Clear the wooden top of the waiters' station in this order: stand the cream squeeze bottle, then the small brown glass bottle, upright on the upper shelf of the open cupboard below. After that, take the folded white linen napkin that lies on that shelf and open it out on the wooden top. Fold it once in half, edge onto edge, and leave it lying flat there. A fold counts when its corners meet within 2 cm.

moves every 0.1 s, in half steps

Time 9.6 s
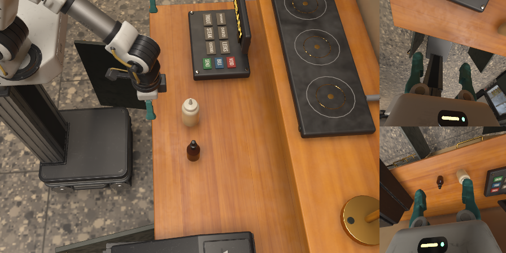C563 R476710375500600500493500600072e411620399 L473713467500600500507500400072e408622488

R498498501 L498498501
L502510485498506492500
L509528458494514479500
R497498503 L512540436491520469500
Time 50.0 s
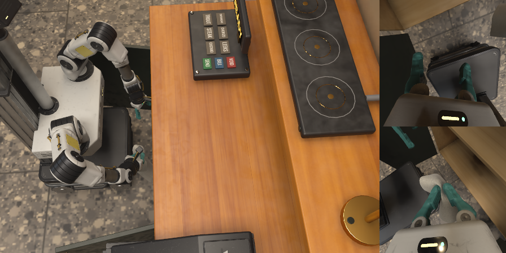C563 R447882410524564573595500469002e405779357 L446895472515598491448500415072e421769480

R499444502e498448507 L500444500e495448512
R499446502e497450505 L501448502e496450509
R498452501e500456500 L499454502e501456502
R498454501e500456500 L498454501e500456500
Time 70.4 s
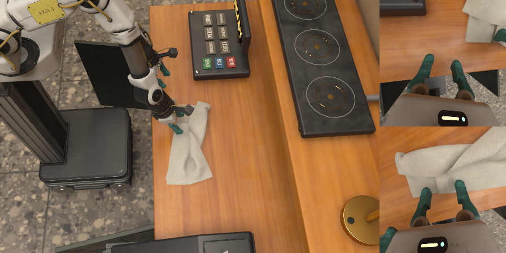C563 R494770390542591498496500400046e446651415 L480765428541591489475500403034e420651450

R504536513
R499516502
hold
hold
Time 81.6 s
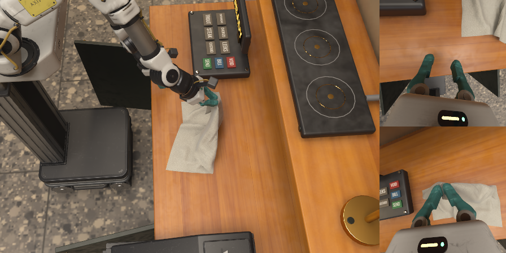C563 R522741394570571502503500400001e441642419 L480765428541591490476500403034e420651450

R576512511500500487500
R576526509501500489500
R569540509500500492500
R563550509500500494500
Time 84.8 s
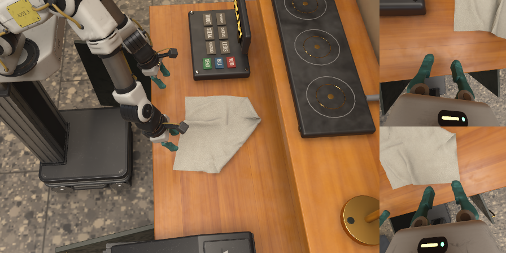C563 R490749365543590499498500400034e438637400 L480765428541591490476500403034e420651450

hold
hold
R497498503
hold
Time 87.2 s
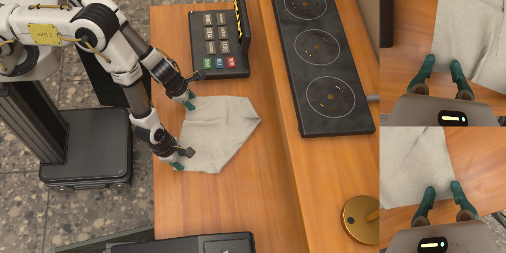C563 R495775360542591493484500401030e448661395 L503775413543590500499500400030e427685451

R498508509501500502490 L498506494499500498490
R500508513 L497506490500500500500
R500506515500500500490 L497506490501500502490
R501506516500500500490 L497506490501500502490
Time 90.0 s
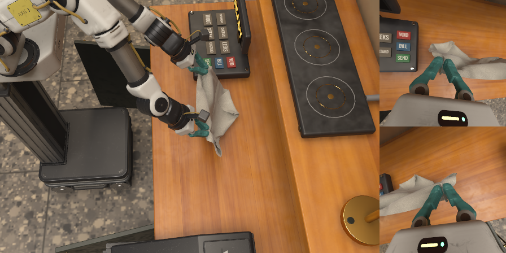C563 R514733366567574499497501400002e438637401 L514733418567574489486498401002e419652449

R543414506500492479500 L533414507498508480500
R543412506500494479500 L534414509496508480500
R543412506500494479500 L532414509496508480500
R542412509500494479500 L532412511496508480500
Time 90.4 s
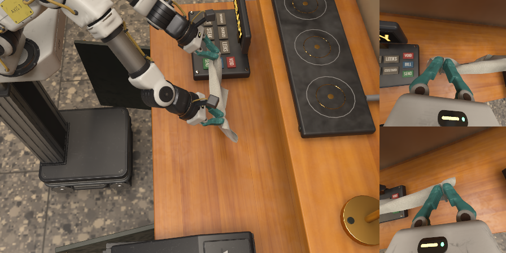C563 R523716367577563502502501400002e434632401 L522715419576563484481499402002e418645452

R543414506498492480500 L534414509498508480500
R543424506498494480500e499498502 L536424508496508480500
R545438505501494481500e507508502 L540438507496508480500
R550458508501496481500 L546458507494508481500
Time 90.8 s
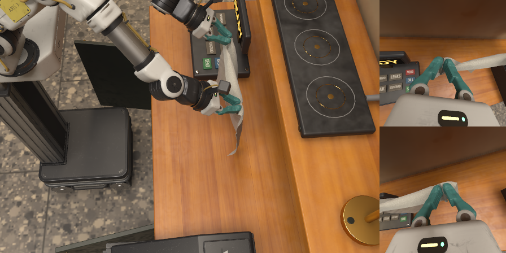C563 R533701368585553506507500400002e433630401 L530701420582552478475499403002e419642456

R554476507501498483500 L550476506495508483500
R556488506501500483500 L556488505496508485500
R556494505501502483500 L556494505496508485500
R556496505499502484500 L556498505496508485500
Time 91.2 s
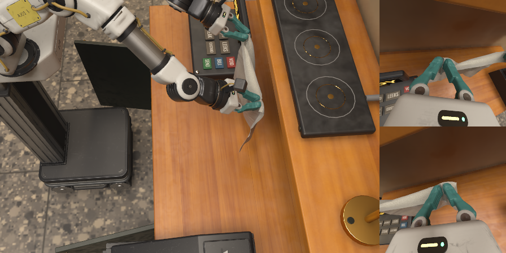C563 R545699369590543506506500400002e438637400 L542699421586542472469500405002e426648459

R546500507500500485500 L545502505496508487500
R503526503499500498500 L503528503498500499500
R456554498499500511500 L454554501501494510500
R426568497499500519500 L426568497503490518500
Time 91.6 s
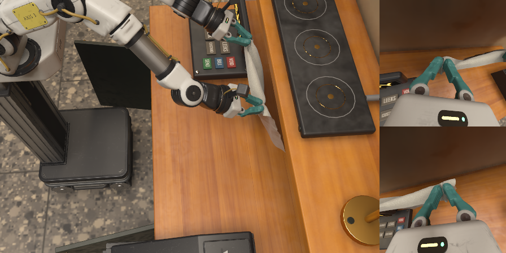C563 R546705369590542506507500400002e440641399 L543705421586542472469499405002e428652458

R422570496500500521500 L422570498504490520500
R427574499498500521500 L425576499504488522500
R427578500498500521500e504504507 L427578500504488522500
R427576500498500521500 L427576500504488522500
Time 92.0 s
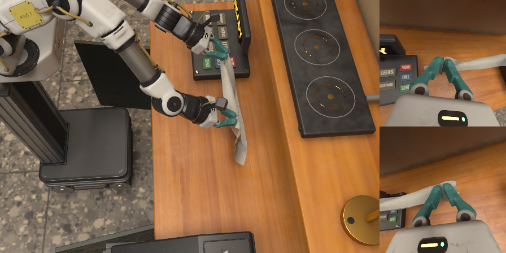C563 R529722368582556506507500400002e439639399 L526722420580556480478498403002e420652450

R427574499498500521500 L427574500504490522500
R426572497498500521500 L425572499504490522500
R426572497498500521500 L424574497504488522500
R424572497499500523500 L424574497504488522500
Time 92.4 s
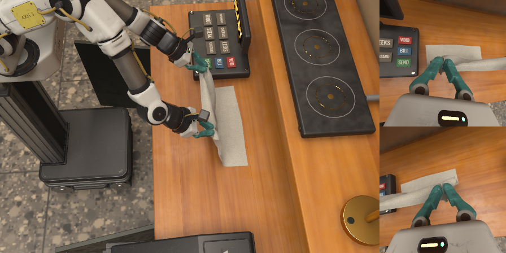C563 R515737367573568504506500400002e440641400 L511737420572568488486498401002e414654444

R427572499499500523500 L427572499504490522500
R427572499500500521500 L427572500502490522500
R429570498500500521500 L427572500504488520500
R429568498498500521500e516532499 L429568500504488520500
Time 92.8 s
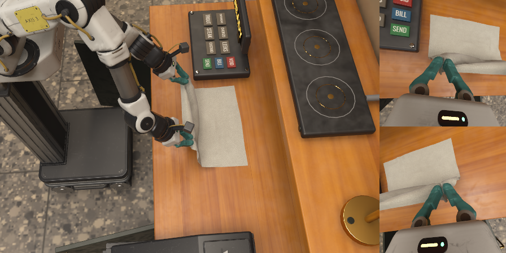C563 R502751366564577504506500400002e443645398 L498751419564577494493498400002e410658440

R432564497498500521500 L432564497504490520500
R439558499499500517500 L439558499501490518500
R448552499500500513500 L446552501500492515500
R450548500499500511500 L452548499500492513500
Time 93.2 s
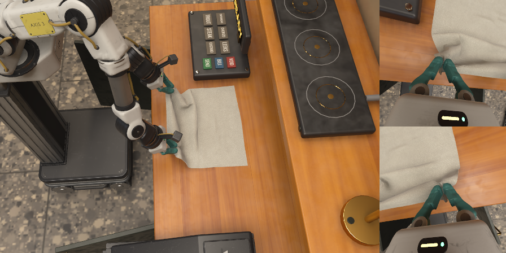C563 R489765365553585504506500400002e445651398 L485764419553585500501499400002e408662438

R454544499500500513500 L454544501501492512500
R454542499500500513500 L456544498500492513500
R460540499499500511500 L460540499499492511500
R473532502498500507500 L473532502
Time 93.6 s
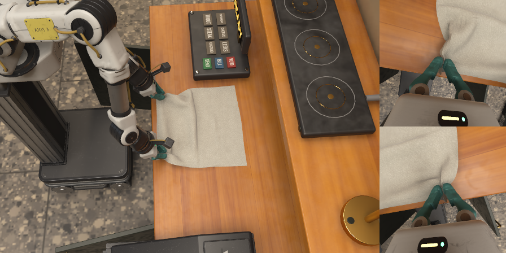C563 R480774365546589503506500400002e447656396 L477773418546589503506500400002e407666436

R488520501 L486520502
R497508503 L496510501
R498504501500500500510 L499504502500500500510
R499502496501500502500 L498502507
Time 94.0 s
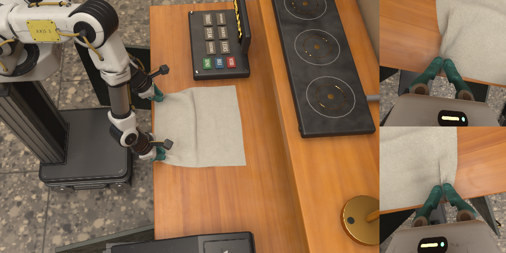C563 R480776365546589503507500400002e448658396 L476776418546589503507500400003e407668436

R499502490501500502521 L500500513499500498521
R500502487 L498502515500500500500
R500502485499500498531 L499504517501500502510
R500504487500500500500 L499504517
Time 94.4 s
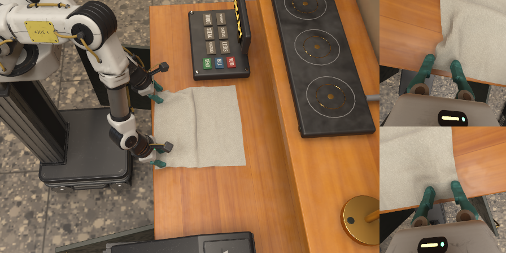C563 R480775362546589503507500400032e448659395 L476775421546589503506500400032e407667436

R499506488 L500504515500500500500
R500506492 L499504511
hold
L500504506
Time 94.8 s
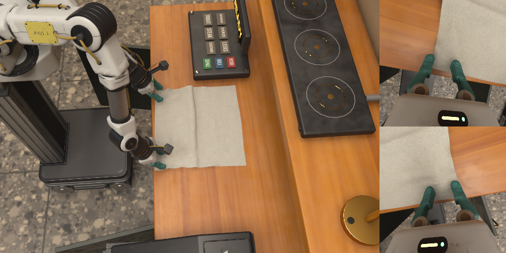C563 R480775361545589503507500400032e447659393 L476775422546589502506499400032e407667436

R499502498 L500500506
R500486500 L499484504
R500462500e493468510 L501460502499500498500
R499422502e480434516 L501420502499500498500
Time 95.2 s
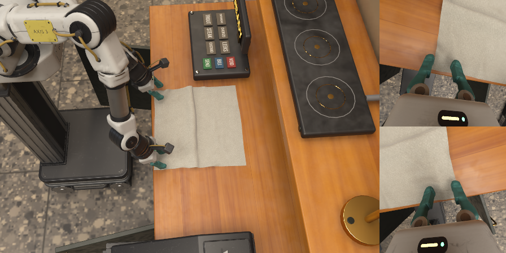C563 R480772360545589503507500400033e447656394 L476772422546589503506500400032e407664437

R495398504500500500500e469418515 L497400505
R495424504 L495426504
R497470503 L497470503
hold
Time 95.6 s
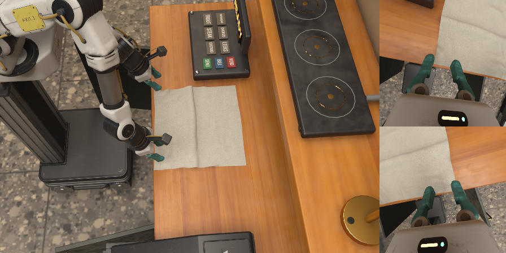C563 R479759361545589503506500400033e442644397 L476758422547588502506499400032e404652439

hold
hold
hold
hold
